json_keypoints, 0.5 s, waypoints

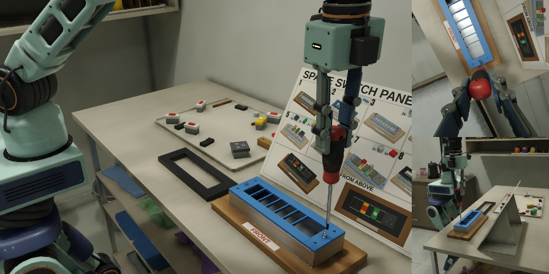R 394 -519 268, 0 0 -100, 99 -15 0, 31. Base. Camera -73 -866 545, 49 76 -44, 82 -56 -6
{"arm": {"points": [393.8, -519.4, 388.1, 369.2, -515.7, 268.0, 419.4, -523.2, 268.2]}, "base": [0.0, 0.0, 0.000]}

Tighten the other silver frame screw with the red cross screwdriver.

{"arm": {"points": [391.6, -519.9, 384.8, 371.4, -517.0, 264.7, 412.8, -522.8, 264.9]}, "base": [0.1, -0.6, 0.000]}
